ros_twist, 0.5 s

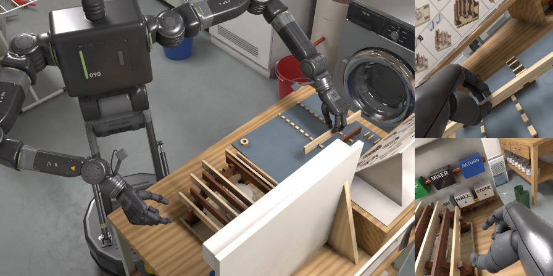R 555 77 1009, 4 82 -57, 100 -5 0, 30, tips 15 16 124, 15 78 126, 7 44 74, -10 40 66, -21 39 60. L 339 696 946, 17 7 -98, -93 -33 -19, 3, tips 16 -40 123, 23 -58 124, 6 -58 124, -11 -42 56, -22 -42 51. Base. Camera 1331 4 2107, -67 17 -72, 27 96 -2

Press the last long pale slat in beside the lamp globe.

right_twist: {linear: {x: 0.001, y: 0.000, z: 0.000}, angular: {x: 0.00, y: 0.00, z: 0.00}}
right_gripper: {position: 0.030}
right_thumb: {thumb_x: 0.000, thumb_y: 0.000, thumb_z: 0.000}
right_index: {index_x: 0.000, index_y: 0.000, index_z: 0.000}
right_middle: {middle_x: 0.000, middle_y: 0.000, middle_z: 0.000}
right_ring: {ring_x: 0.000, ring_y: 0.000, ring_z: 0.000}
right_little: {little_x: 0.000, little_y: 0.000, little_z: 0.000}
left_twist: {linear: {x: 0.083, y: -0.177, z: 0.097}, angular: {x: 0.03, y: 0.09, z: -0.69}}
left_gripper: {position: 0.000}
left_thumb: {thumb_x: 0.000, thumb_y: -0.002, thumb_z: 0.000}
left_index: {index_x: 0.000, index_y: 0.000, index_z: 0.000}
left_middle: {middle_x: 0.000, middle_y: 0.000, middle_z: 0.000}
left_ring: {ring_x: 0.000, ring_y: 0.000, ring_z: 0.000}
left_little: {little_x: 0.000, little_y: 0.000, little_z: 0.000}
cmd_vel: {linear: {x: 0.000, y: 0.000}, angular: {z: 0.000}}
